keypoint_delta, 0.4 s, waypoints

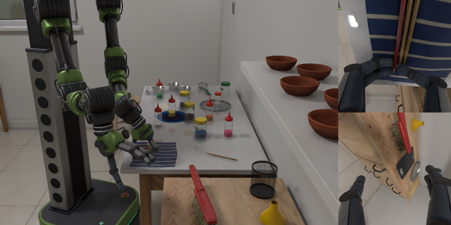R -106 541 885, 63 66 -41, 62 -75 -25, 126, tips 0 -75 146, 12 74 147, -12 74 147. L -115 719 1290, 0 100 -6, 100 0 -6, 9, tips 0 14 130, 12 -12 131, -12 -12 131. Base. Camera 728, 0 37 93, 100 1 0

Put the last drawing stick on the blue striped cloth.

R500500500 L500496500505500500496500501t500501500i500498500m500498500
